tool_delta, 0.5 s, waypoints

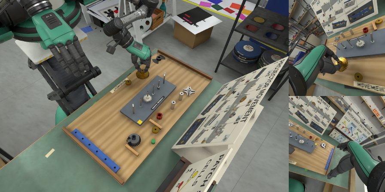R -202 399 447, 0 100 0, 71 0 -70, 96, tips 15 -12 123, 21 106 124, 4 106 125, -13 107 122, -28 104 102. L -1 639 643, 7 100 -1, -97 7 21, 2, tips 15 -35 124, 16 -57 125, 6 -45 64, -10 -42 57, -22 -42 52. Base. Camera 724, 1 79 61, 100 -1 0

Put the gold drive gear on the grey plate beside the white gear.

R500500500 L589481465501503538498t502488496i502512496m500500499r500499499l500501500 B500500500
